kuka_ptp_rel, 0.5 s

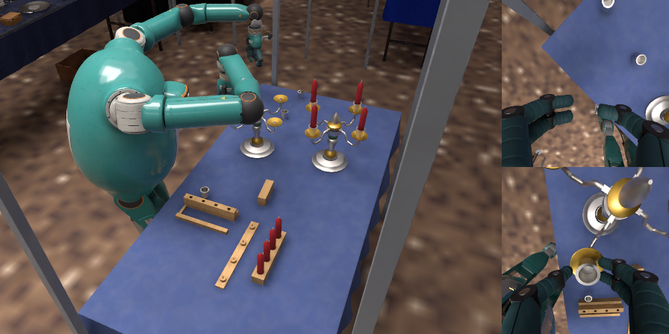R joints 90 33 -66 110 -90 96 -47, 346 7 986, 0 0 -100, 79 -62 0, 36, tips 0 -27 145, 12 26 146, -12 26 147. L joints 76 65 -60 69 -91 92 -63, 545 389 966, 0 0 -100, 12 -99 0, 30, tips 0 24 129, 12 -23 130, -12 -23 130. Torso joints 487. Base. Camera 98 -1309 1883, 18 73 -66, 97 -25 -2

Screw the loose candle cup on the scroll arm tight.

R: PTP_REL {A1 -0.11, A2 0.56, A3 0.18, A4 0.40, A5 0.13, A6 0.07, A7 -58.86}
R: GRIP(36.9)
L: GRIP(30.3)
